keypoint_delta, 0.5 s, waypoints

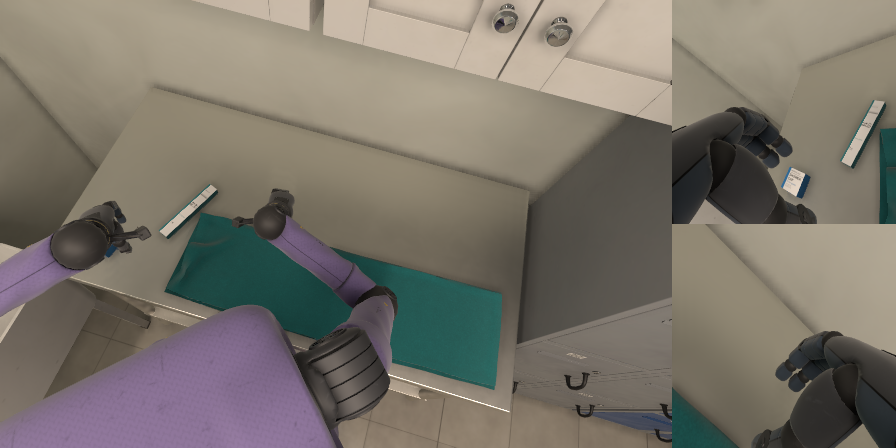R -87 933 454, -1 100 3, 17 -3 99, 53, tips 17 6 105, 26 74 107, 7 74 107. L -376 757 314, 0 100 0, 49 0 -87, 51, tips 17 -7 106, 26 -74 107, 7 -74 107. Camera 1034, 6 91 42, 100 -7 0

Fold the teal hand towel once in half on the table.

R684494437498498490501501499t500500500i500500500m500500500 L508520489489503501504496518t500501500i500500500m500500500
